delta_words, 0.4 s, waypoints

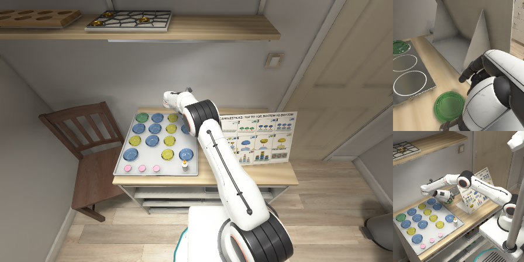R 68 762 682, 40 85 36, 68 -1 -73, 70, tips 21 4 177, 21 128 178, 9 62 105, -14 57 93, -31 56 84. Base. Head 0 50. Camera 828, 0 77 64, 100 0 0

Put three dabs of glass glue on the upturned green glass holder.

R left 58 up 22 near 43 tipnear 21 ccw 10 tipleft 12 close 1t500500500i500500500m500500500r500500500l500500500 B500500500
